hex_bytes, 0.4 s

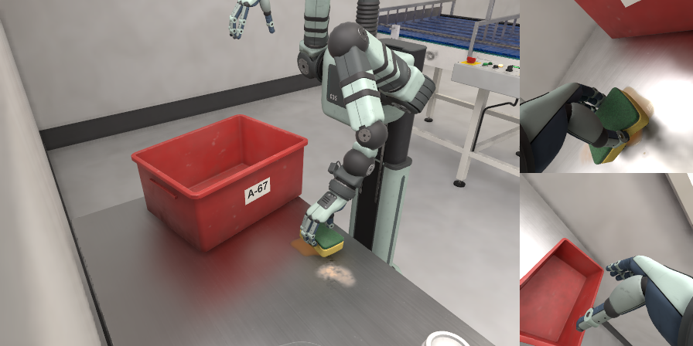R -18 182 1003, 0 100 0, -85 0 -53, 81, tips 13 -10 103, 18 89 104, 3 89 105, -11 90 102. L 123 612 750, 0 100 0, 87 0 50, 49, tips 13 -7 104, 17 -69 105, 3 -67 105, -11 -65 103. Camera 651, -1 50 86, 100 3 0

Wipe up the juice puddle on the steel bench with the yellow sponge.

8018068028008008000008008008008008008008008008008008008009059068CA80080080095F800800800800800800800800800800800800
